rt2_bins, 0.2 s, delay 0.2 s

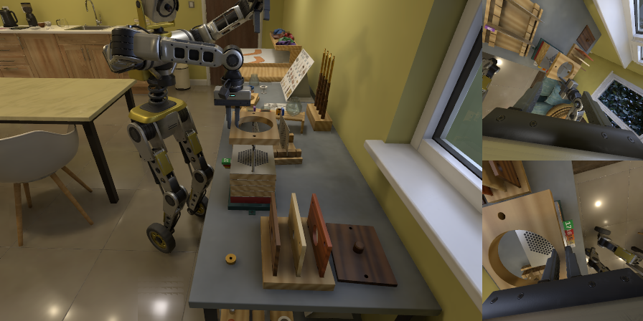R 546 -204 276, 0 0 -100, -86 -51 0, 13. L 498 54 547, 33 -48 -82, 67 -49 56, 75. Base. Camera 988 -859 653, -44 71 -55, 85 53 0

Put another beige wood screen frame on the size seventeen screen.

0 128 128 125 127 127 128 254 128 128 128 128 128 128 81 128 128 128
